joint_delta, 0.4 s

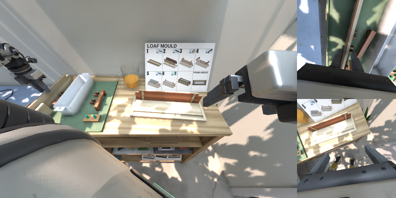R joints -37 147 77 133 -69 68 -104, 313 -58 319, 38 14 -91, 34 -94 0, 110. L joints 106 104 -110 53 -90 84 -24, 168 749 101, 0 0 -100, 44 -90 0, 30. Torso joints 459. Base. Head 30 48. Camera 108 39 480, 58 34 -74, 50 -87 0

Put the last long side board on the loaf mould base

R500500499500499500500500 L496476390468582419484500 B500500500
